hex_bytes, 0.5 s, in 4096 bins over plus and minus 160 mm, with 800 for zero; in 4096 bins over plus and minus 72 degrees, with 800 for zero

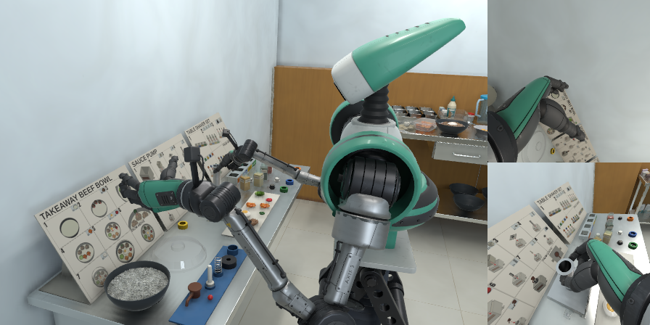R -99 595 1505, -69 70 17, 24 0 97, 15, tips 15 26 124, 15 66 125, 7 45 63, -10 43 56, -22 42 51. L -204 326 813, -34 -10 94, 91 -28 30, 96, tips 15 12 123, 21 -106 124, 4 -106 125, -13 -107 122, -28 -104 102. Base. Camera 797, 0 35 94, 100 -1 0

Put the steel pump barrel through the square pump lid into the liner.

63B7FA9D0800800800FF8800800800800800800800800800800800800800800800800800800800800800000800800800800800800800800800800800800800800800800800800
